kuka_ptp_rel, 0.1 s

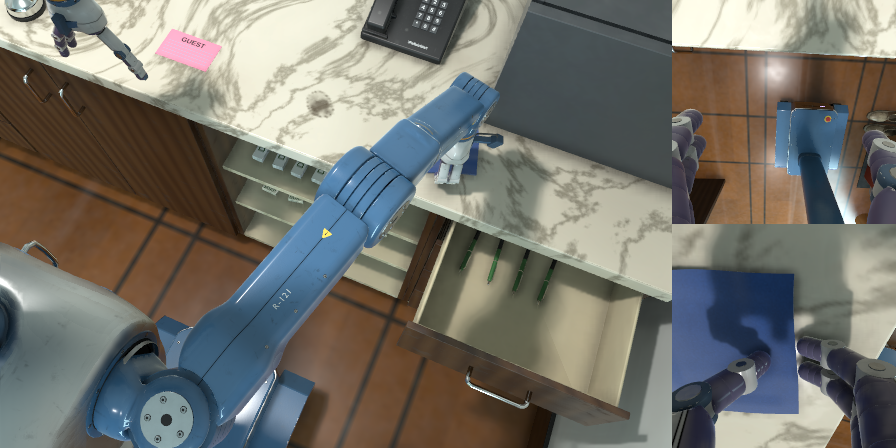R joints 106 17 43 -3 -58 146, 696 -385 230, 6 1 -100, -94 -33 -6, 21, tips 0 -20 145, 12 19 146, -12 19 146. L joints 154 0 97 0 -55 90, 545 225 422, 0 0 -100, 0 -100 0, 126, tips 0 75 145, 12 -74 147, -12 -74 147. Torso joints 768. Camera 108 -401 1208, 36 15 -92, 40 -92 0

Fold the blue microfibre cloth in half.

R: PTP_REL {A1 0.11, A2 0.00, A3 0.18, A4 -0.05, A5 0.09, A6 0.03}
R: GRIP(12.2)
R: SET_thumb({thumb_x 0.0, thumb_y 1.0, thumb_z 0.1})
R: SET_index({index_x 0.0, index_y -1.2, index_z 0.0})
R: SET_middle({middle_x 0.0, middle_y -1.3, middle_z 0.1})
L: PTP_REL {A1 0.05, A2 0.04, A3 0.06, A4 -0.03, A5 0.02, A6 0.00}
